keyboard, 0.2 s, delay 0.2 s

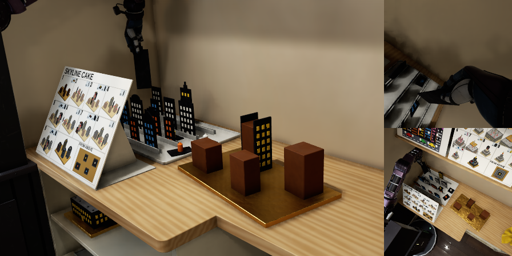R -217 207 1584, 23 94 -25, -48 33 81, 1, tips 12 33 105, 20 45 106, 6 46 106, -8 35 49, -18 35 45. Base. Camera 486, -2 31 95, 100 8 0

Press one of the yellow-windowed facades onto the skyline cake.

> r7 i1 e8 x1
